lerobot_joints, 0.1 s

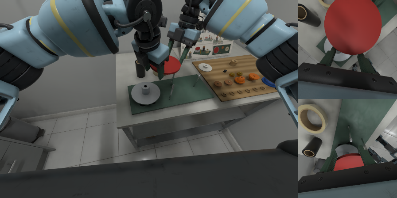R joints 124 24 -76 64 -79 103 -87, 605 -152 182, -15 21 -97, -76 -65 -3, 61. L joints 127 10 -79 90 -93 89 -149, 517 -52 187, 19 -18 -96, -76 -65 -2, 61. Torso joints 351. Base. Head -5 54. Camera 205 -6 441, 58 -5 -81, -8 -100 0
{"right_j1.pos": 123.9, "right_j2.pos": 24.3, "right_j3.pos": -75.6, "right_j4.pos": 64.4, "right_j5.pos": -79.1, "right_j6.pos": 103.4, "right_j7.pos": -87.4, "right_grip.pos": 56, "left_j1.pos": 127.0, "left_j2.pos": 9.8, "left_j3.pos": -79.2, "left_j4.pos": 90.2, "left_j5.pos": -93.2, "left_j6.pos": 89.5, "left_j7.pos": -148.7, "left_grip.pos": 55, "t1.pos": 350.5, "forward.pos": 0.0, "left.pos": 0.0, "turn_left.pos": 0.0, "pan.pos": -4.6, "tilt.pos": 54.4}

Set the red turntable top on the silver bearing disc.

{"right_j1.pos": 123.8, "right_j2.pos": 24.2, "right_j3.pos": -75.4, "right_j4.pos": 64.8, "right_j5.pos": -78.4, "right_j6.pos": 103.4, "right_j7.pos": -87.1, "right_grip.pos": 55, "left_j1.pos": 127.0, "left_j2.pos": 9.6, "left_j3.pos": -79.2, "left_j4.pos": 89.9, "left_j5.pos": -93.7, "left_j6.pos": 88.9, "left_j7.pos": -148.7, "left_grip.pos": 55, "t1.pos": 350.5, "forward.pos": -2.7, "left.pos": 7.9, "turn_left.pos": 0.0, "pan.pos": -4.6, "tilt.pos": 54.4}
